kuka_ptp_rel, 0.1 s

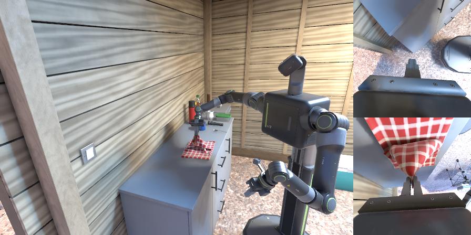R joints -21 83 81 133 -60 95, 388 -566 149, 41 53 -75, -76 65 4, 7. L joints 20 18 116 50 -107 -66, 497 175 160, 25 -49 -83, -96 1 -29, 0. Torso joints 802. Camera 1047 769 830, -33 -88 -34, -93 37 -6

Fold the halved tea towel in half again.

R: PTP_REL {A1 -0.71, A2 -1.15, A3 -1.80, A4 0.70, A5 -0.46, A6 -2.72}
R: GRIP(7.3)
